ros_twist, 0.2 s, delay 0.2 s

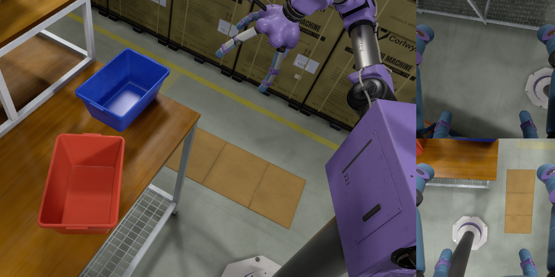R 369 -408 407, 31 -14 -94, -89 -38 -24, 195, tips 0 -110 179, 109 0 179, 0 109 179, -109 0 179. L 354 373 429, 46 17 -87, 47 -88 8, 195, tips 0 110 179, 110 0 179, 0 -110 179, -110 0 179. Camera 600 435 1075, -12 -61 -79, -99 -1 17

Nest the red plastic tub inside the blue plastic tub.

right_twist: {linear: {x: 0.077, y: 0.024, z: -0.020}, angular: {x: 0.34, y: 0.05, z: 0.17}}
right_gripper: {position: 0.176}
right_thumb: {thumb_x: 0.000, thumb_y: 0.055, thumb_z: 0.000}
right_index: {index_x: -0.055, index_y: 0.000, index_z: 0.000}
right_middle: {middle_x: 0.000, middle_y: -0.055, middle_z: 0.000}
right_ring: {ring_x: 0.055, ring_y: 0.000, ring_z: 0.000}
left_twist: {linear: {x: 0.000, y: 0.000, z: 0.000}, angular: {x: 0.00, y: 0.00, z: 0.00}}
left_gripper: {position: 0.195}
left_thumb: {thumb_x: 0.000, thumb_y: 0.000, thumb_z: 0.000}
left_index: {index_x: 0.000, index_y: 0.000, index_z: 0.000}
left_middle: {middle_x: 0.000, middle_y: 0.000, middle_z: 0.000}
left_ring: {ring_x: 0.000, ring_y: 0.000, ring_z: 0.000}
